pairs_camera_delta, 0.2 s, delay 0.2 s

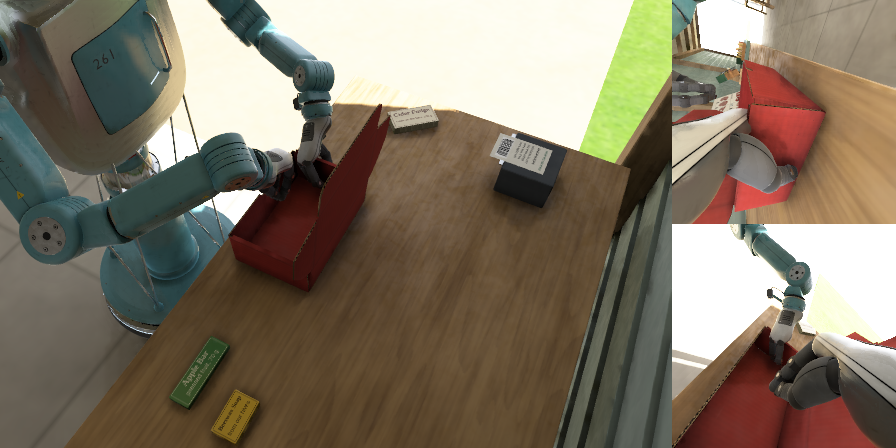R -111 -55 983, 0 58 82, 53 -69 49, 0, tips 13 47 122, 21 46 124, 5 50 125. L -14 -93 1156, 48 72 50, 47 -69 54, 5, tips 13 -38 123, 21 -58 125, 4 -58 122. Base. Camera 1689, 0 -58 -81

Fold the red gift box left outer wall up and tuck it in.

R: position x=+1 y=+1 z=+0 rotation rx=+0.0 ry=-0.1 rz=+0.1 thumb thumb_x=+7 thumb_y=+29 thumb_z=-17 index index_x=-3 index_y=-20 index_z=-11 middle middle_x=+0 middle_y=-13 middle_z=-7 | L: position x=+1 y=+8 z=+13 rotation rx=+0.4 ry=+0.1 rz=+0.2 grip=-5 thumb thumb_x=+3 thumb_y=-12 thumb_z=-4 index index_x=+0 index_y=+7 index_z=-3 middle middle_x=+0 middle_y=+1 middle_z=+1 | base forward=+0 left=+0 turn_left=+0.0
